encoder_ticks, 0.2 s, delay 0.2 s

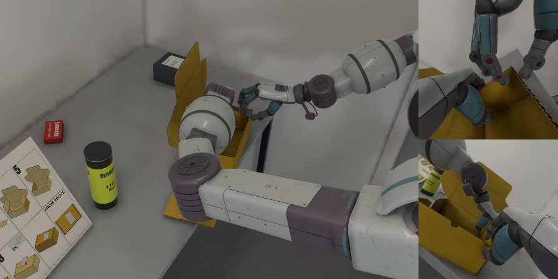R joints 30 88 -41 123 -31 -27 109, 618 -403 902, 53 9 -84, 82 18 54, 26, tips 22 37 152, 30 77 154, 6 89 153. L joints 94 -2 -92 70 58 -31 8, 726 -399 851, 21 -18 -96, -30 92 -24, 29, tips 21 -33 153, 30 -83 154, 6 -83 154. Torso joints 474. Base. Camera 205 752 1810, 33 -69 -65, -88 -47 4
2387,3047,1582,3453,1695,1740,3288,26,22,37,152,30,77,154,6,89,153,3115,2029,996,2842,2705,1690,2137,29,21,-33,153,30,-83,154,6,-83,154,474,0,0,2048

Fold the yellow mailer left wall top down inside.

2395,3039,1580,3443,1743,1758,3252,23,22,38,152,30,78,154,6,84,154,3115,2026,995,2836,2711,1692,2132,29,21,-33,153,30,-83,154,6,-84,154,473,0,0,2048
